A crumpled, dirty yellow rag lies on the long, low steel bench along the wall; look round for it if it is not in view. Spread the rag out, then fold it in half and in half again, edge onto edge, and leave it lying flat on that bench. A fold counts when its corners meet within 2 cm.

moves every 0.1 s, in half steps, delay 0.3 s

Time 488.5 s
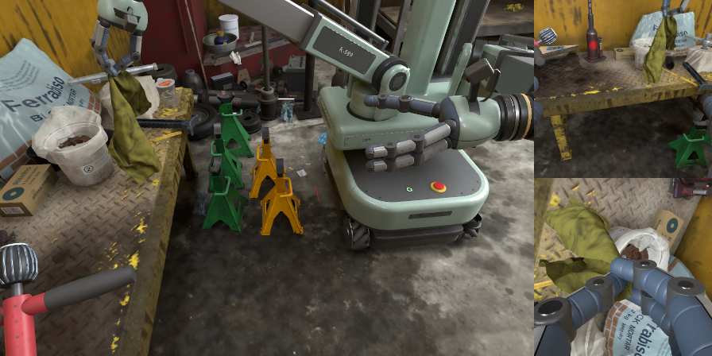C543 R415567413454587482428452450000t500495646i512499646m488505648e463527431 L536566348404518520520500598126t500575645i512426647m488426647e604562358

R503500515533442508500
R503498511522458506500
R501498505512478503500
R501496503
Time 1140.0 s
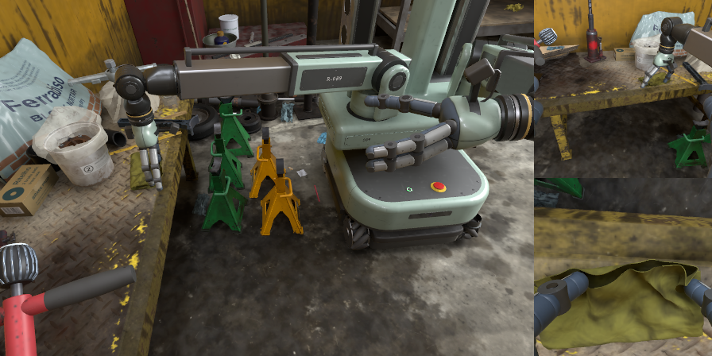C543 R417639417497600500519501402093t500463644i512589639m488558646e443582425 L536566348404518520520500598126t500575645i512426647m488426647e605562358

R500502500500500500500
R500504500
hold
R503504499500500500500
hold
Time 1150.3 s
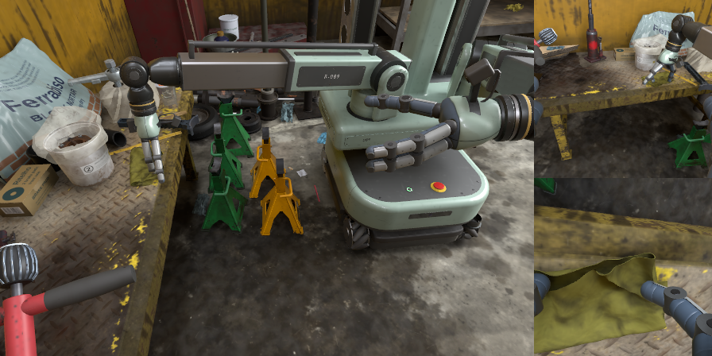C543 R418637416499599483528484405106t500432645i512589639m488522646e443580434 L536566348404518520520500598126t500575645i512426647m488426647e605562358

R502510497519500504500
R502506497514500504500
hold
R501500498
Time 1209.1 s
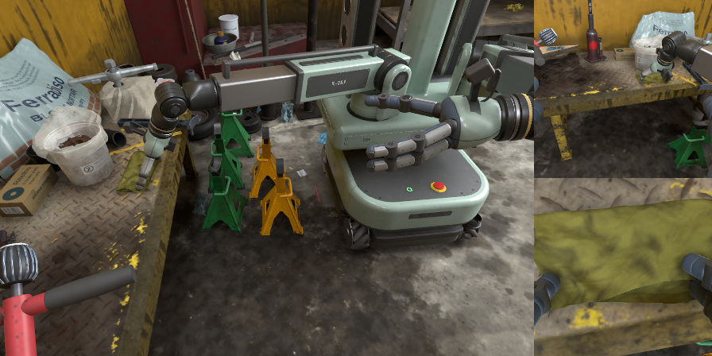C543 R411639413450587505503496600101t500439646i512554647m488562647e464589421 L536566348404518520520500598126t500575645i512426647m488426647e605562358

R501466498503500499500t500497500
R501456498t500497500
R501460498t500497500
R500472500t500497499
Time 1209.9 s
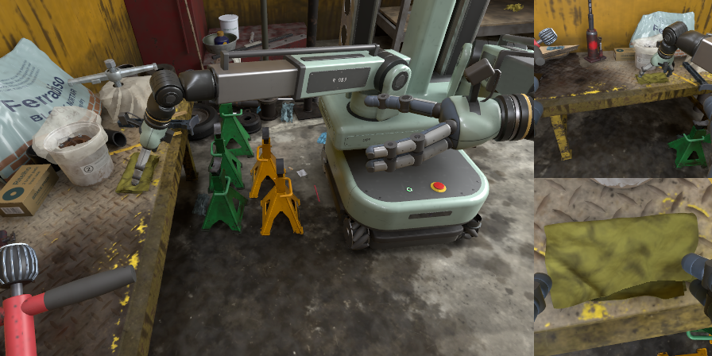C543 R411631413451587506503495600109t500432646i512554647m488563647e464582420 L536566348404518520520500598126t500575645i512426647m488426647e605562358

R502496492503478499500t500516500i500488500m500489500
R501494491503470499500t500515500i500488500m500489500
R499494490503466499500t500511500i500488500m500489500
R502494489501466498500t500507500i500495500m500489500
R502496489503466499500t500506500i500495500m500488500
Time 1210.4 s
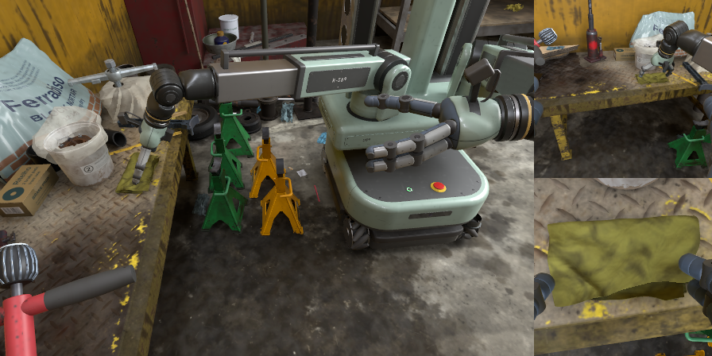C543 R412631412451587504499494600099t500438645i512549647m488559647e464582420 L536566348404518520520500598126t500575645i512426647m488426647e605562358

R501496491503466499500t500507500i500497500m500488500
R499496490503464499500t500509500m500495500
R500496488501464498500t500510500m500495500
R500496488501466498500t500501500i500497500
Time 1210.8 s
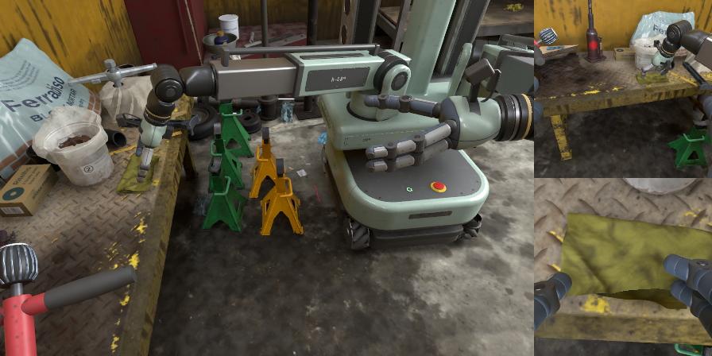C543 R412631410452587496479493598075t500450645i512539647m488545647e464581423 L536566348404518520520500598126t500575645i512426647m488426647e605562358

R502496489503466499500t500503500i500494499m500493499
R501496491503466499500i500499500m500499500
R501496491503466499500t500508500i500497500m500497500
R500496488501466498500t500503500i500503500m500502500
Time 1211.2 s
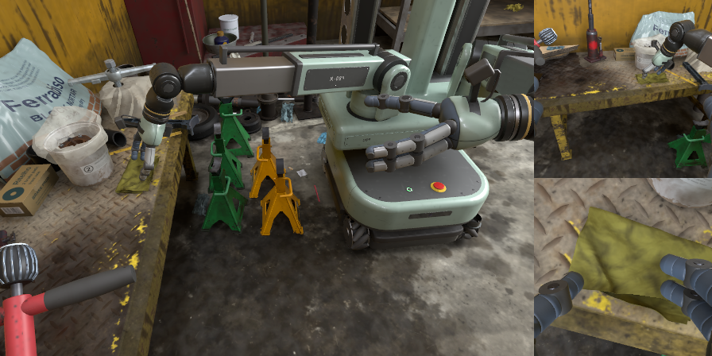C543 R411631408454588487460492591061t500460645i512537647m488538647e462581426 L536566348404518520520500598126t500575645i512426647m488426647e605562358

R500498488501466498500t500501500
R500498488503466499500
R499498490503464499500i500501500
R499498490503464499500
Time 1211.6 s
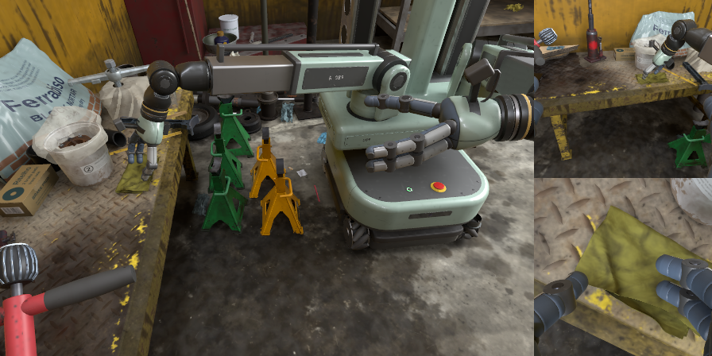C543 R411631406458588480442491581054t500464645i512534646m488535647e460581428 L536566348404518520520500598126t500575645i512426647m488426647e605562358

R500500488501466498500
R500500488501466498500
R500500488503466499500
R500500488503466499500
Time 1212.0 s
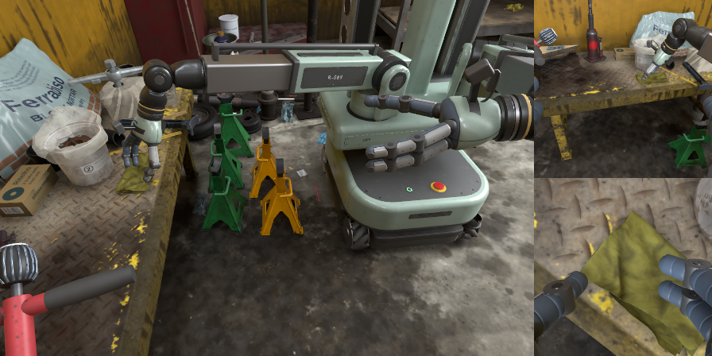C543 R411631404463589473427490568057t500463645i512536646m488537646e457580429 L536566348404518520520500598126t500575645i512426647m488426647e605562358

R500500488503466499500
R499502490503466499500
R499502490501466498500
R500502488501466498500
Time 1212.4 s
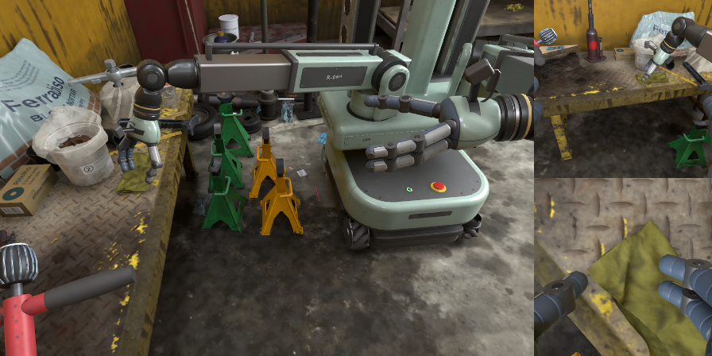C543 R411631402470590468415490552057t500463645i512536646m488537646e453580430 L536566348404518520520500598126t500575645i512426647m488426647e605562358

R500502488503466499500
R500502488503464499500
R500502488503464499500
R500504488503468499500
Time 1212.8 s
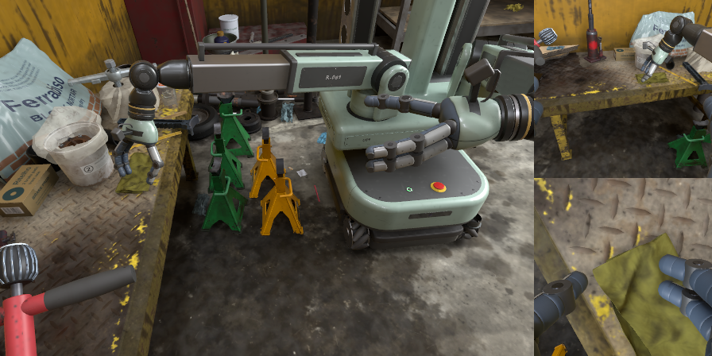C543 R411632400477590464406490534057t500463645i512536646m488537646e449581431 L536566348404518520520500598126t500575645i512426647m488426647e605562358

R501512491501478498500
R500520496501488498500
R501524498
R500522500
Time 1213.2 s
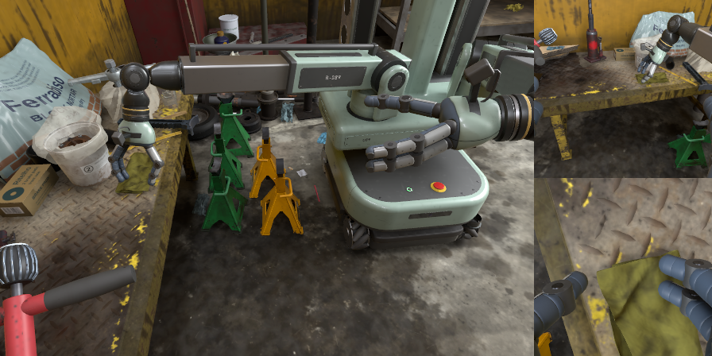C543 R411633398485591461402490514057t500463645i512536646m488537646e444581430 L536566348404518520520500598126t500575645i512426647m488426647e605562358

R500518500499500497500
R500514500
R502508501499500497500
R502504501499500497500
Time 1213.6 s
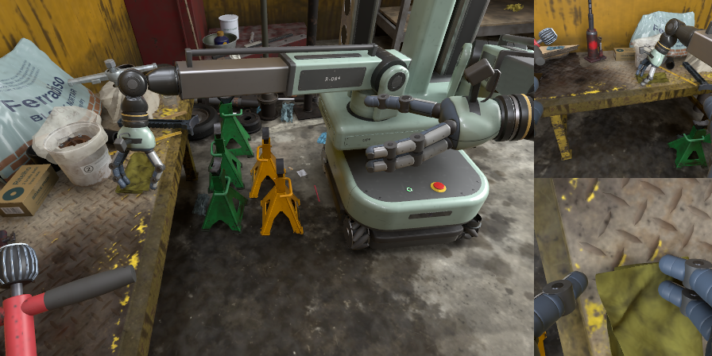C543 R411637398488591461401491509057t500463645i512536646m488537646e442584429 L536566348404518520520500598126t500575645i512426647m488426647e605562358

hold
hold
Rm500499501
Rt500499500
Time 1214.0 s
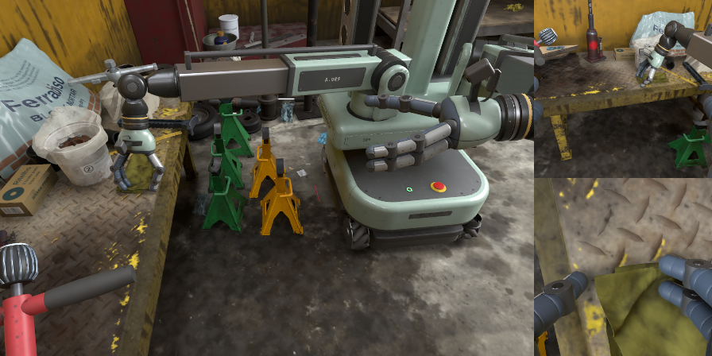C543 R411638398490591460401492509057t500463645i512536646m488537646e441586430 L536566348404518520520500598126t500575645i512426647m488426647e605562358

R502504501500496500500
R502504504502488501500
R503504506501482503500
R503504506501478503500t500499501
R503504506501482503500m500498501
R501504505502488501500t500498501m500498500
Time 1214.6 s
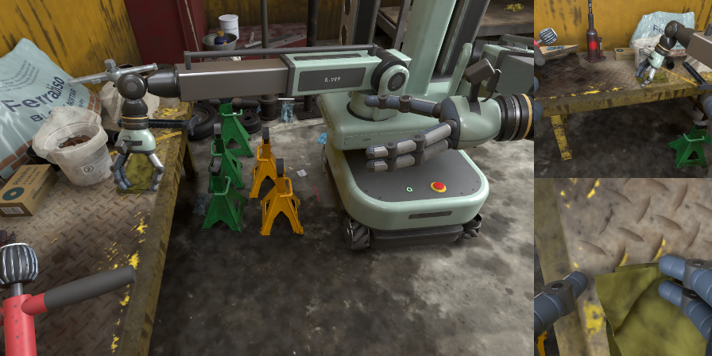C543 R411638398490591460401492506057t500463645i512536646m488537647e441586430 L536566348404518520520500598126t500575645i512426647m488426647e605562358

hold
hold
Rt500497500
R501506503
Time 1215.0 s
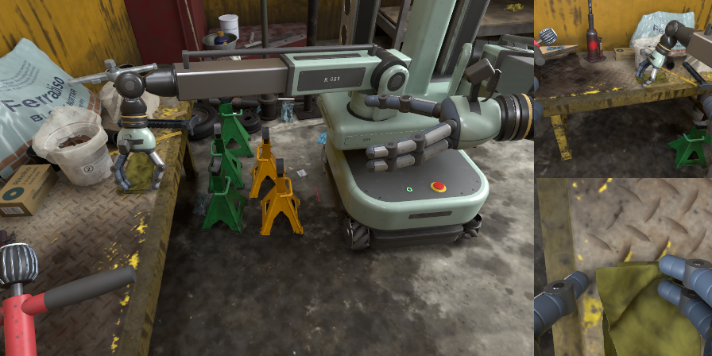C543 R412638399493591459400491496056t500464646i512536646m488536647e440585431 L536566348404518520520500598126t500575645i512426647m488426647e605562358

Rt500499500m500491500
Rt500514500
Rt500515500
Rm500495500
Rt500508499
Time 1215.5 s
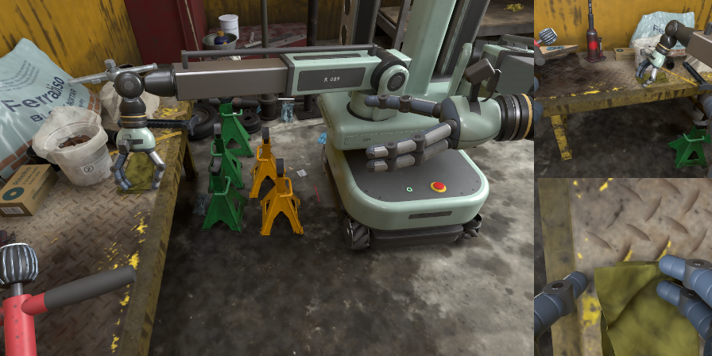C543 R411638399494591459400491495055t500463645i512536646m488535647e439585431 L536566348404518520520500598126t500575645i512426647m488426647e605562358

hold
hold
hold
Rt500501500
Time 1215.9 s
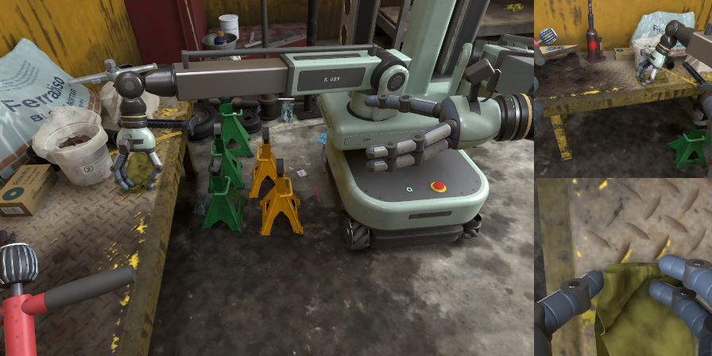C543 R411638399493591460401490495038t500477645i512536646m488529647e440586431 L536566348404518520520500598126t500575645i512426647m488426647e605562358

hold
hold
R500502500499500490500
R500500500499500486500
R499500502498500487500
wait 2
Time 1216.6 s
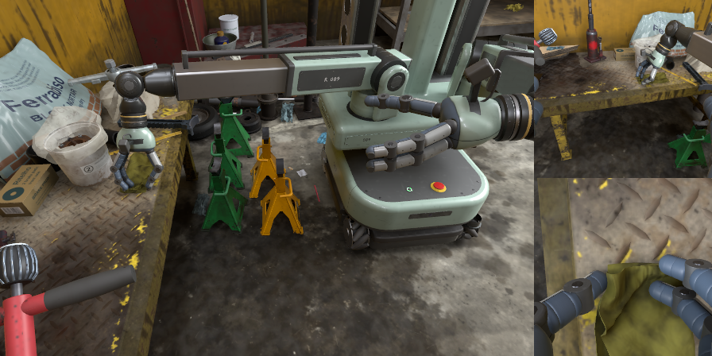C543 R411638399494591459400492495036t500480645i512536646m488529647e439586431 L536566348404518520520500598126t500575645i512426647m488426647e605562358

hold
R503504499t500503500m500489500
Rt500502500
Rm500489500
Rt500500501m500492500
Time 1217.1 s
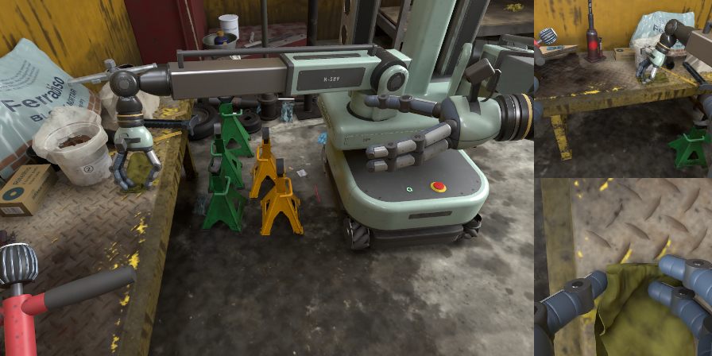C543 R411638399498591459400495495036t500480645i512536646m488528647e436585431 L536566348404518520520500598126t500575645i512426647m488426647e605562358

hold
hold
Rm500499501
hold
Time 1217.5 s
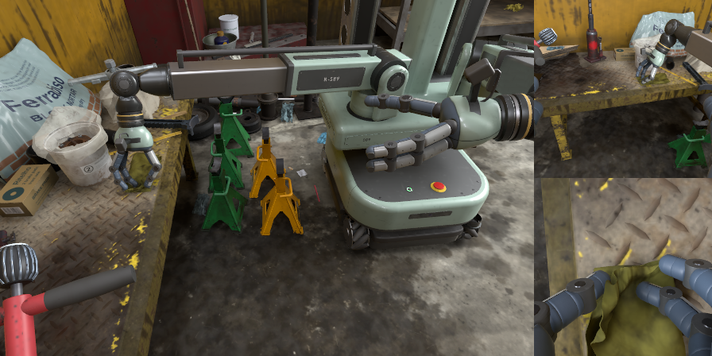C543 R411638399498591459400495495028t500481645i512536646m488517646e436585431 L536566348404518520520500598126t500575645i512426647m488426647e605562358

hold
Ri500518500
Ri500515501
Ri500518500
Ri500513499
Ri500511499
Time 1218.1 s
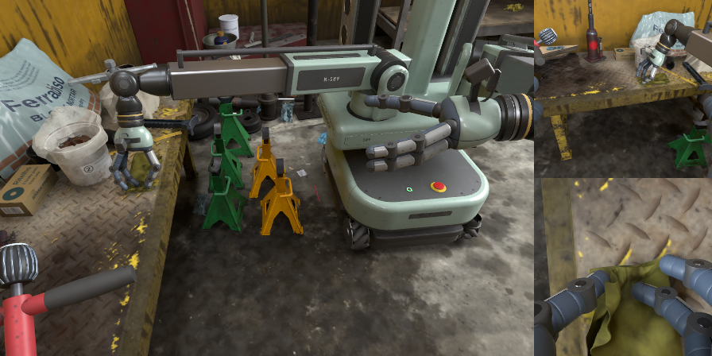C543 R411638399498591459400495495028t500481646i512539647m488514646e436585431 L536566348404518520520500598126t500575645i512426647m488426647e605562358

Ri500509500
Ri500507500
Ri500507500
Ri500507499
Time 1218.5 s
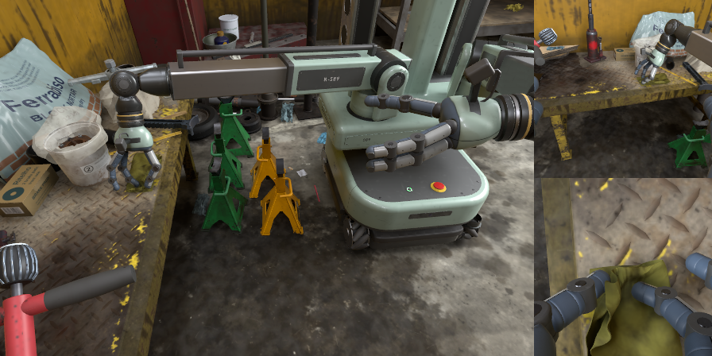C543 R411638399498591459400495495038t500481646i512559647m488514646e436585431 L536566348404518520520500598126t500575645i512426647m488426647e605562358

Ri500507499
Ri500507499
Ri500506499
Ri500506499
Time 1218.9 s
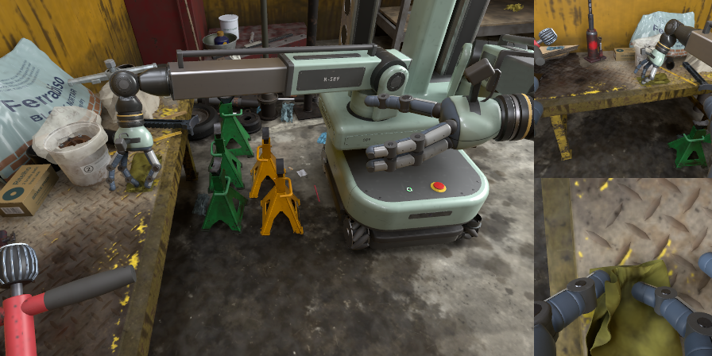C543 R411638399498591459400495495043t500481646i512568646m488514646e436585431 L536566348404518520520500598126t500575645i512426647m488426647e605562358

Ri500507498
R503504499506500501500i500506498
R504506498517500507500
R505506496525498512500
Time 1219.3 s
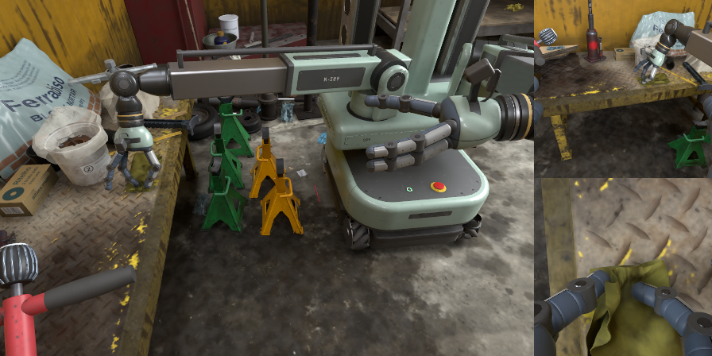C543 R411638399498591459400495495047t500481646i512577645m488514646e436585431 L536566348404518520520500598126t500575645i512426647m488426647e605562358

R505508496529500517500
R505508496528500516500
R504508498524500510500
R501508498t500499500
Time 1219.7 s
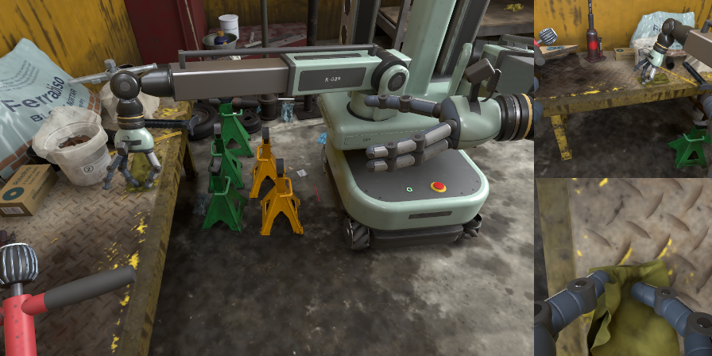C543 R411638399494594467401491494050t500481646i512582643m488514646e438584428 L536566348404518520520500598126t500575645i512426647m488426647e605562358

R500508500509500501500t500497501
Rt500495501
Rt500493502
Rt500492502
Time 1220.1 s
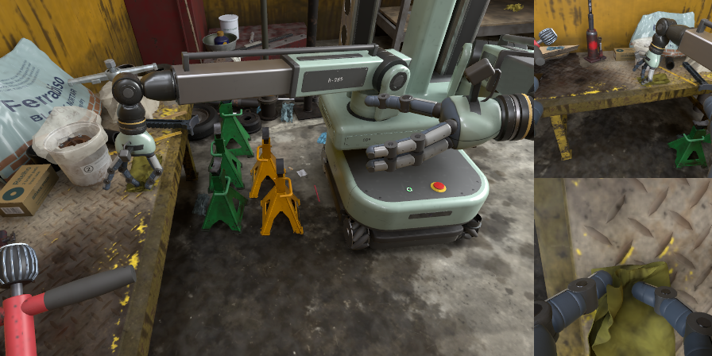C543 R412639399488597478401487492048t500483645i512582643m488514647e442583421 L536566348404518520520500598126t500575645i512426647m488426647e605562358

Rt500491503
Rt500491503m500510500
Rt500491504
hold
Rt500492504m500505500
hold
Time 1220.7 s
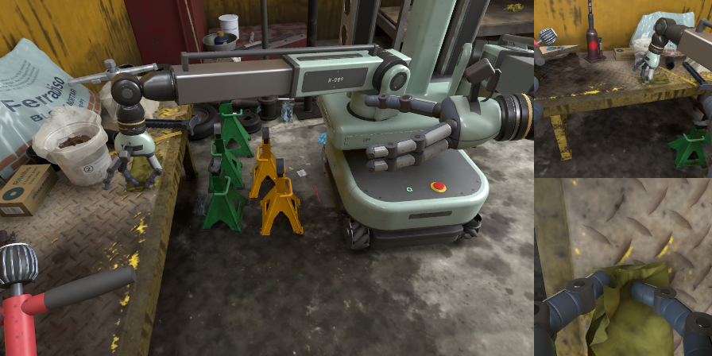C543 R412638399488597479401487492050t500481645i512582643m488515646e442583420 L536566348404518520520500598126t500575645i512426647m488426647e605562358

Rt500493502
hold
Rt500494500
R500510500t500494500
Rt500494499
hold
